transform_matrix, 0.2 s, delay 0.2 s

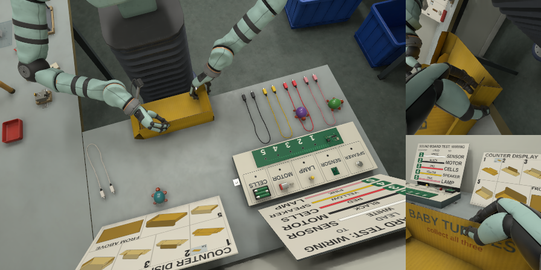R 467 -15 79, 17 70 -69, 97 1 25, 0, tips 17 38 102, 18 46 105, 4 44 106. L 356 147 20, 27 2 -96, 1 100 2, 34, tips 13 -16 105, 18 -63 106, 3 -62 105. Base. Camera 816 71 853, -33 4 -94, 27 96 -6
right matrix: -0.179 0.969 0.170 0.467 0.714 0.009 0.700 -0.015 0.677 0.246 -0.693 0.079; gripper: 0.000; thumb: 0.017 0.038 0.102; index: 0.018 0.046 0.105; middle: 0.004 0.044 0.106
left matrix: -0.964 0.012 0.267 0.356 0.018 1.000 0.018 0.147 -0.267 0.022 -0.964 0.020; gripper: 0.034; thumb: 0.013 -0.016 0.105; index: 0.018 -0.063 0.106; middle: 0.003 -0.062 0.105
base: 0.000 0.000 0.000

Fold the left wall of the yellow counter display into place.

right matrix: -0.167 0.973 0.159 0.465 0.720 0.010 0.694 -0.014 0.674 0.230 -0.702 0.068; thumb: 0.019 0.071 0.079; index: 0.015 0.018 0.088; middle: 0.004 0.028 0.097
left matrix: -0.964 0.012 0.265 0.356 0.015 1.000 0.009 0.148 -0.265 0.013 -0.964 0.019; gripper: 0.031; thumb: 0.013 -0.019 0.105; index: 0.018 -0.062 0.105; middle: 0.003 -0.060 0.105
